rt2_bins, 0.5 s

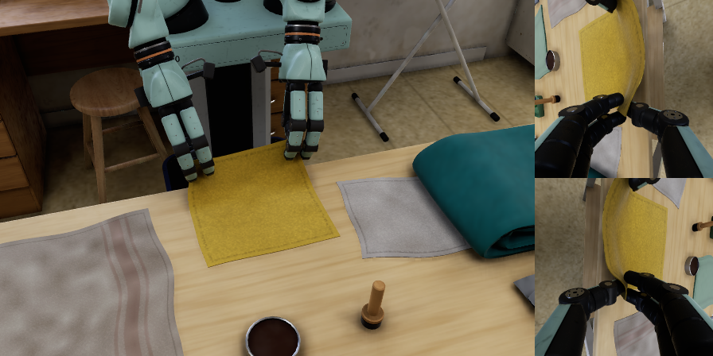R 590 -190 59, 49 19 -85, 87 0 50, 0, tips 0 -8 175, 15 9 177, -15 8 177. L 588 -15 58, 49 -18 -85, -87 -1 -50, 0, tips 0 8 175, 15 -9 176, -15 -7 175. Camera 1260 -251 630, -72 19 -67, 27 96 0

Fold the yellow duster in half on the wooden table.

0 157 128 152 128 186 128 255 128 128 128 128 128 128 128 128 128 155 129 151 127 185 128 255 128 128 128 128 128 128 128 128 128
